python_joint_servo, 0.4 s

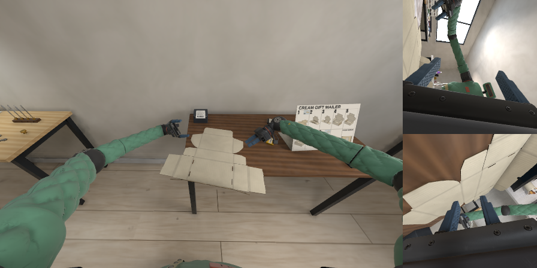R joints 54 58 -69 91 -52 72 -62, 736 -296 92, -23 79 -57, -93 1 38, 40. L joints 58 30 -78 58 1 95 -19, 838 117 127, -40 -82 39, 16 36 92, 110. Torso joints 731. Base. Head 0 41. Camera 149 -3 697, 74 0 -67, 0 -100 0
right.servo_j([0.949, 1.014, -1.196, 1.595, -0.911, 1.258, -1.079])
right.gripper.move(0.040)
left.servo_j([1.009, 0.526, -1.368, 1.010, 0.024, 1.666, -0.338])
left.gripper.move(0.110)
torso.move(0.731)
base.move(0.000, 0.000, 0.000)
head.move(0.000, 0.721)

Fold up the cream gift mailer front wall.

right.servo_j([0.951, 1.016, -1.195, 1.597, -0.910, 1.258, -1.077])
left.servo_j([1.092, 0.547, -1.516, 0.974, -0.059, 1.736, -0.398])
torso.move(0.729)
